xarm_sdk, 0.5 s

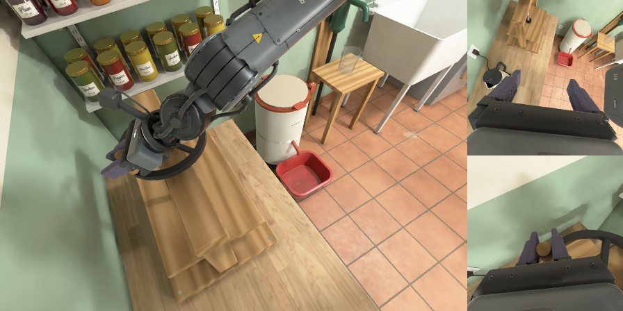R 774 -529 1293, 78 -34 -52, -40 -92 0, 26. L 465 71 1526, -1 -64 -77, -100 -7 7, 94. Camera 649 -193 1636, -20 -54 -81, -88 47 -10
right.set_servo_cartesian([773.8, -528.7, 1292.8, 179.7, -58.8, -23.2])
right.set_gripper_position(239)
left.set_servo_cartesian([464.6, 71.4, 1526.1, 174.8, -39.5, -82.7])
left.set_gripper_position(850)

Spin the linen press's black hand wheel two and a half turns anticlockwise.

right.set_servo_cartesian([702.5, -485.7, 1292.3, 179.8, -56.6, -22.5])
right.set_gripper_position(215)
left.set_servo_cartesian([464.6, 71.1, 1526.2, 174.8, -39.5, -82.7])
